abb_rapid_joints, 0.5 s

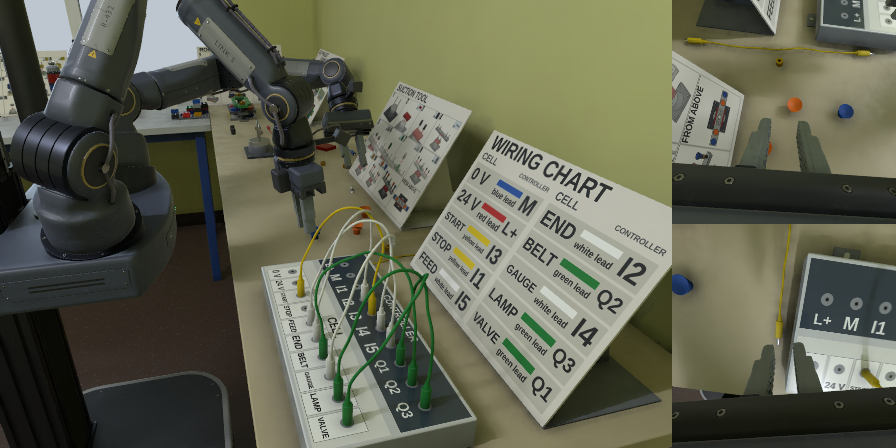R joints -55 49 -70 117 44 42 -50, 424 -189 895, 11 3 -99, 23 -97 0, 19. L joints 30 72 71 74 -51 65 -56, 588 49 923, 3 -64 -77, -100 -4 0, 26. Torso joints 504. Base. Camera 276 -983 1267, 23 88 -42, 97 -25 0
T_ROB_R: MoveAbsJ [-55.5,49.3,-70.0,116.6,44.1,41.5,-50.3], vmax, fine, tool0;
T_ROB_R: g_MoveTo 18.6;
T_ROB_L: MoveAbsJ [30.3,72.3,70.6,73.6,-50.9,64.5,-55.6], vmax, fine, tool0;
T_ROB_L: g_MoveTo 26.2;
Set_torso [503.7];
Set_base [0.0,0.0,0.0];

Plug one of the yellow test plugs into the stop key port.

T_ROB_R: MoveAbsJ [-51.0,60.2,-69.1,104.4,37.5,58.7,-39.6], vmax, fine, tool0;
Set_base [-0.1,0.0,0.0];
